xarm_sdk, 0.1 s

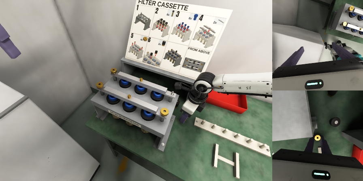R 466 -224 22, -1 0 -100, 77 -63 0, 25. L 400 389 427, 0 0 -100, 0 -100 0, 128. Base. Head 3 49. Camera 148 4 594, 65 4 -76, 5 -100 0
right.set_servo_cartesian([465.6, -223.9, 21.6, -179.8, 0.3, 50.8])
right.set_gripper_position(168)
left.set_servo_cartesian([399.8, 389.2, 427.1, 179.9, 0.0, 0.0])
left.set_gripper_position(850)
base.move(0.0, 0.0, 0.0)
head.move(3.1, 49.3)

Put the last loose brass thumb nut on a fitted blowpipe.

right.set_servo_cartesian([466.3, -222.0, 64.3, -179.9, 0.2, 52.6])
right.set_gripper_position(0)
left.set_servo_cartesian([399.7, 389.2, 427.3, 179.9, 0.0, 0.0])
head.move(3.3, 49.3)
